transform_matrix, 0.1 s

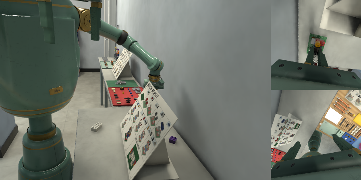R 451 -147 528, 0 0 -100, 0 -100 0, 110. L 311 521 129, 0 0 -100, -74 -67 0, 14. Base. Camera 797 -432 567, -51 79 -34, 83 55 6
right matrix: 1.000 0.000 -0.003 0.451 0.000 -1.000 0.001 -0.147 -0.003 -0.001 -1.000 0.528; gripper: 0.110
left matrix: 0.674 -0.739 -0.003 0.311 -0.739 -0.674 -0.001 0.521 -0.001 0.003 -1.000 0.129; gripper: 0.014
base: 0.000 0.000 0.000

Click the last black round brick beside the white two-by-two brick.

left matrix: 0.674 -0.739 -0.003 0.309 -0.739 -0.674 -0.001 0.523 -0.001 0.003 -1.000 0.126; gripper: 0.001
